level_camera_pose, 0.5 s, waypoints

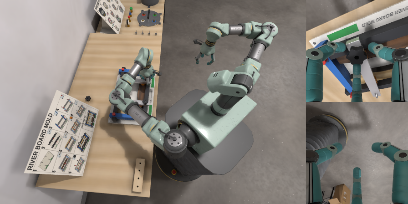R 329 832 712, 0 100 0, 91 1 40, 64, tips 0 -40 147, 35 20 147, -35 20 146. L -49 904 608, 0 100 0, 8 0 -100, 49, tips 0 33 147, 28 -16 146, -28 -17 146. Base. Camera 1002, -1 90 43, 100 1 0
R582708428500600500591501540064t500500500i500500500m500500500 L488726402500600500508500400049t500500500i500500500m500500500 B500500500

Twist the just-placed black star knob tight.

R582708428500600500591500540064t500499499m499500500 L488726402500600500508500400040t500495500i497502500m504503500
